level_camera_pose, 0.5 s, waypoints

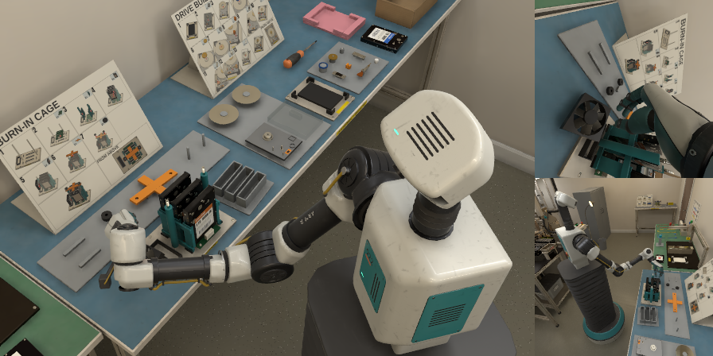R -317 1189 870, 32 83 45, -82 0 58, 14, tips 15 34 127, 25 65 128, 7 61 128, -10 41 62, -22 40 56. Base. Camera 2154, 1 74 67, 100 -1 0
R421797467532583545418500558014t500500500i500500500m500500500r500500500l500500500 B500500500

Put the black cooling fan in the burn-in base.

R423804466497600501417497555096t500455497i499538497m499544498r500499504l501498504
